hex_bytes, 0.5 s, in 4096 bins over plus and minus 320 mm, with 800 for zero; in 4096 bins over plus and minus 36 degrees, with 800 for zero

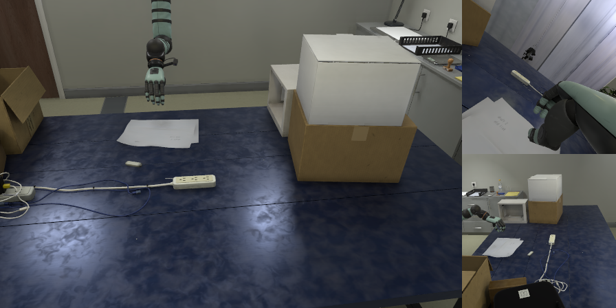R -274 640 1366, 4 96 -28, 11 -28 -95, 28, tips 15 25 124, 22 68 125, 5 68 125, -13 68 122, -33 69 110. Base. Camera 1019, 1 55 84, 100 -2 0

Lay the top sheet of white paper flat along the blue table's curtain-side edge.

7E37E68A08CA7E987E9D98007E58008028158008008158007FE8168007FC813800800800800
